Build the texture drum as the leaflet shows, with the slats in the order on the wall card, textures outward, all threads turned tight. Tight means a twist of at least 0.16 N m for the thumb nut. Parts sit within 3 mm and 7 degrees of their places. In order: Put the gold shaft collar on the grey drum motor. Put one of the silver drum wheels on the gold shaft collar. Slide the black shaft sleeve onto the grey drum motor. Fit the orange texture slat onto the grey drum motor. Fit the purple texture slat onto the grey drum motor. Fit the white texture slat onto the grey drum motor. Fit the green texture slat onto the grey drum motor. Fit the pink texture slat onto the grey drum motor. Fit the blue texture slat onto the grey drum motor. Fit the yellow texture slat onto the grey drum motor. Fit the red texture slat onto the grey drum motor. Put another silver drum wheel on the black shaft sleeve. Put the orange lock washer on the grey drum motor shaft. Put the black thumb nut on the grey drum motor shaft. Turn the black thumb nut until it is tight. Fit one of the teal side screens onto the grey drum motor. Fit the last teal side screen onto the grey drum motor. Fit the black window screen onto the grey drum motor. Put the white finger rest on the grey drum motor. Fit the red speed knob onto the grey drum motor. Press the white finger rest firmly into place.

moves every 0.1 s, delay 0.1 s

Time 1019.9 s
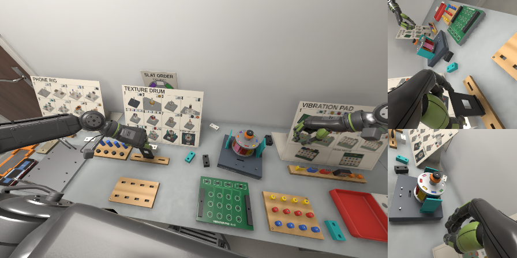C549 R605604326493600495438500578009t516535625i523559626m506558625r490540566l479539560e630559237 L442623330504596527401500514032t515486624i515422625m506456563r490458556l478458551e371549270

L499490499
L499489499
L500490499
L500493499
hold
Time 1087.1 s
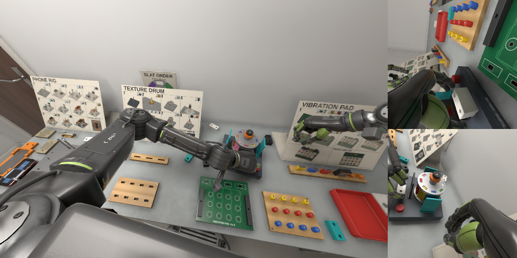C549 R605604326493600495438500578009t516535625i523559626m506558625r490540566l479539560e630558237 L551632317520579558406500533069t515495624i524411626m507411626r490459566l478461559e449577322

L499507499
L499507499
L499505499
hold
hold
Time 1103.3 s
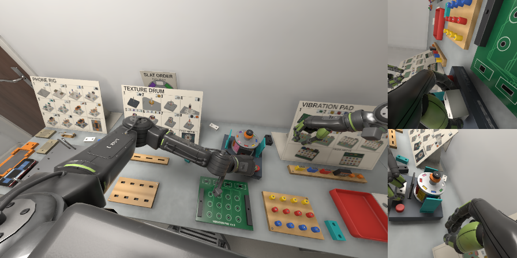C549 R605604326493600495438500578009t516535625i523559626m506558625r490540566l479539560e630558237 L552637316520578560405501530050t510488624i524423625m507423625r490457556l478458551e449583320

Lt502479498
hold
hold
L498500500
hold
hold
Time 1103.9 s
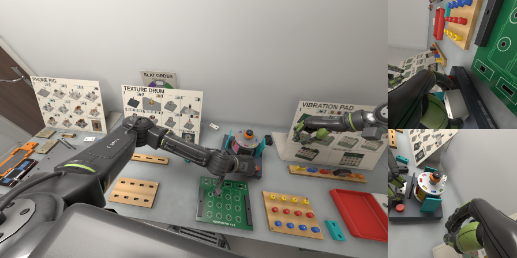C549 R605604326493600495438500578009t516535625i523559626m506558625r490540566l479539560e630558237 L552637316520578559405501530050t510489624i524423625m507423625r490457556l478458551e449583320

Lt501485498i499507499m499508498
Lt500495500i500502500m500503500
L497499500t500501500i500499500m500499500
Lt500503500i500497500m500497500
Lt500505500i500496500m500496500
Lt503508500i500490500m500490500r500502504l500502504
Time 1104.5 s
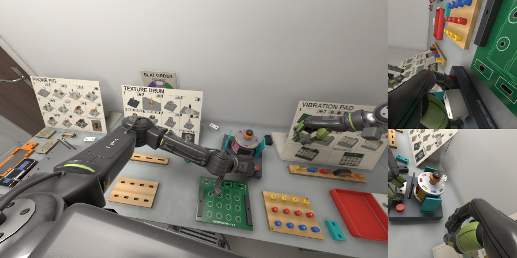C549 R605604326493600495438500578009t516535625i523559626m506558625r490540566l479539560e629558237 L551637316520578559405501530055t510490624i525420626m507420626r490457556l478458551e448583320

Lt504504500i499490499m499491499r500501504l500501503
Lt504501500i499495499m499495499r500502507l501502505
Lm499500500l500500503
L500498499i500501500m500501500r500500503l500500503
L500495499t501499500r500500502l500500502
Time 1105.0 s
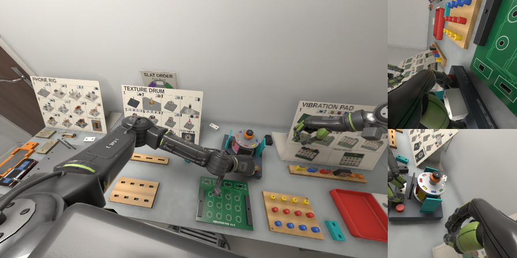C549 R605604326493600495438500578009t516535625i523559626m506558625r490540566l479539560e630558237 L551637316520578559405501530069t514495624i524411625m506411625r490460563l478460556e448583320

L499493499r500500502
L499492499l500500501
L499491500r500500501l500500501e502491503
L499490499r500500501l501501502
L498489497
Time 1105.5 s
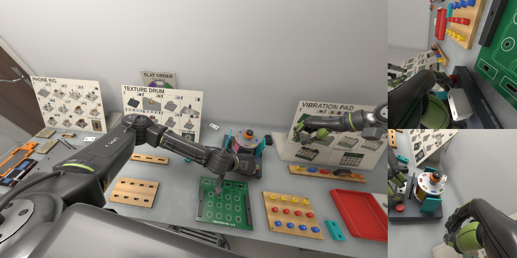C549 R605604326493600495438500578009t516535625i523559626m506558625r490540566l479539560e630558237 L551634316520578560405501530068t515495624i524411625m506412625r490459565l478460558e449581321

L496487495
R498498498 L494484495
R498497493 L491485496499499500500
R499495487500501499500 L488487498t500505500i500495500m500495500
R499494484500502499500 L482487500498498501500t500517499i500487501m500483500
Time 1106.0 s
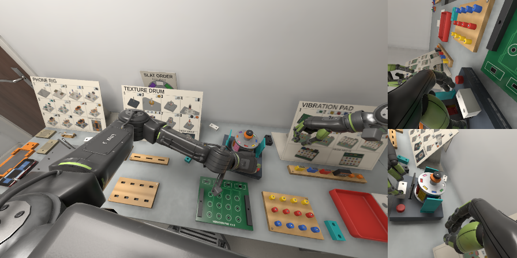C549 R605604325493600495438500578009t516535625i523559626m506558625r490540566l479539560e630558236 L549628314520578559405501530068t515494624i524411625m506411625r490460566l479461560e447577322

R499493484500503500500t499495500i500505500m500506500 L475487502497497502500t500517498i500487500m500483500
R499494485t499483500i500517500m500517500 L470487504496496502500t501511499
R499494484500502500500t500472500i500527500m500527500 L467488506496495502500i500496499
R499494484500502500500t500465500i500535500m500534500 L466488507495495502500e470484500
R499495484500502500500t500469498i500530499m500531500 L467489507495496501500e469483499
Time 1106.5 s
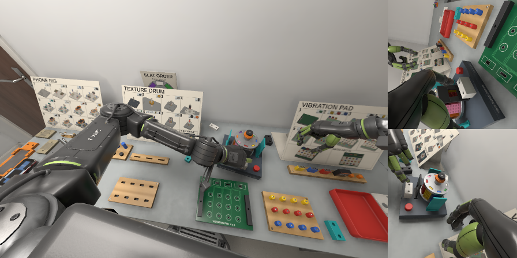C549 R605601317493600495441500581041t515519625i523575626m506575626r490540566l479539560e631556227 L536621316514582555403500524096t515512623i524400626m506394625r490460566l479461560e435572323

R499495485500502500500i500518498m500520499 L468490509496496501500e468485496
R499494485500502500500i500507498 L467492510496496501500e468486493
R499494485500502500500 L467493512496496501500
R499496484500502500500i500501500 L467496513496495501500
R499495484500502500500 L468494515496495501500
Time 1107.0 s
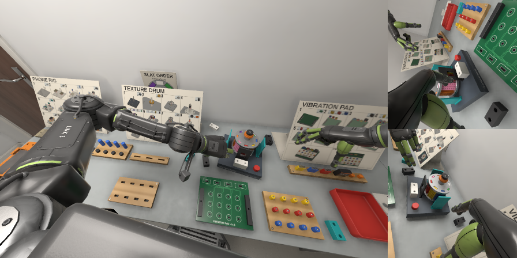C549 R605598309493600496444500583096t515489623i523603625m506606625r490540566l479539560e632554218 L518616321508587549401500516096t515512623i524396625m506394625r490460566l479461560e417563320

R499495484500502500500 L469495515496496501500
R498495485500502500500 L470496516497496501500
R498496487 L471496515497496501500
R499497492499501500500 L476496512497497500500
R499498497 L483497509498498500500
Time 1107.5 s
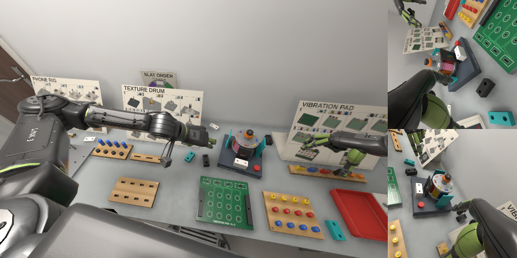C549 R605596301493600496447499585096t515488623i524606624m506606625r490540566l479539560e631552209 L501614330503590544400500508096t515512623i524396625m506394625r490460566l479461560e401557312

R499499499500500500500 L490499505499498500500
L497499501
R499499499
hold
hold
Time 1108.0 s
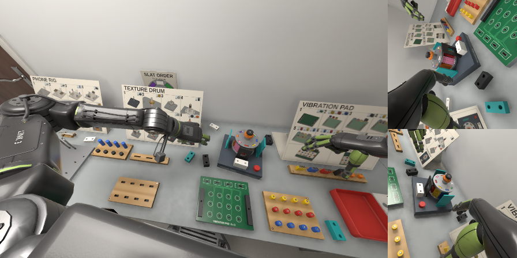C549 R605596300493600496448500585096t515488623i524606624m506606625r490540566l479539560e631552209 L497614332503591542400500506096t515512623i524396625m506394625r490460566l479461560e397556309

hold
hold
R498498500
hold
hold
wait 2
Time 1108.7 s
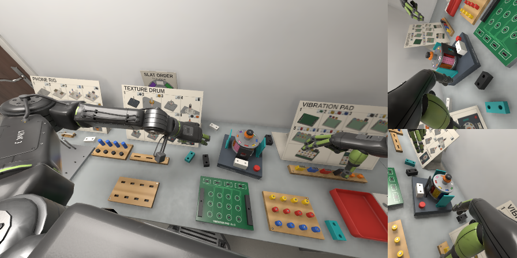C549 R605596300493600496447500585096t515488623i524606624m506606625r490540566l479539560e631552209 L497614332503591542400500506096t515512623i524396625m506394625r490460566l479461560e397556310

hold
hold
hold
hold
hold
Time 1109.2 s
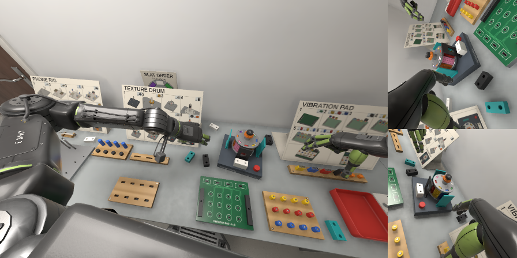C549 R605596300493600496447500585096t515488623i524606624m506606625r490540566l479539560e631552209 L497614332503591542400500506096t515512623i524396625m506394625r490460566l479461560e397556310

hold
hold
hold
hold
hold
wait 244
done
